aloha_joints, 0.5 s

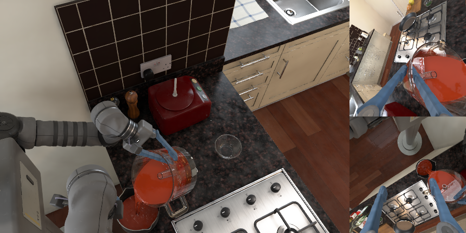R joints 146 46 -96 105 -99 144 -155, 337 -214 426, 0 0 -100, 28 96 0, 124. L joints 63 -2 -26 116 147 153 -101, 561 -30 320, 66 -44 -61, -72 -15 -68, 4. Camera 405 -459 1248, 19 52 -83, 95 -31 3
[1.103, -0.036, -0.460, 2.025, 2.559, 2.679, -1.762, 0.03, 2.547, 0.803, -1.677, 1.839, -1.731, 2.521, -2.698, 1.00]

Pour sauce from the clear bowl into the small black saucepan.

[1.111, -0.035, -0.454, 2.021, 2.564, 2.691, -1.758, 0.00, 2.547, 0.804, -1.676, 1.839, -1.731, 2.522, -2.697, 1.00]
